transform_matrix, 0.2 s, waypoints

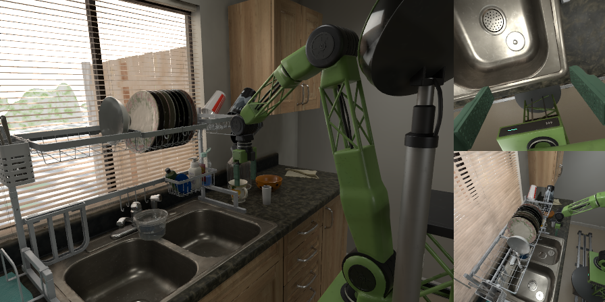R 597 -65 1133, 0 0 -100, 0 -100 0, 104. Base. Camera -147 898 1507, 65 -74 -20, -76 -65 -3
matrix: 1.000 0.000 0.000 0.597 0.000 -1.000 -0.001 -0.065 0.000 0.001 -1.000 1.133; gripper: 0.104
base: 0.000 0.000 0.000

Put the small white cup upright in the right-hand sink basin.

matrix: 1.000 0.000 0.000 0.598 0.000 -1.000 0.000 -0.065 0.000 0.000 -1.000 1.133
base: 0.000 -0.056 -0.002
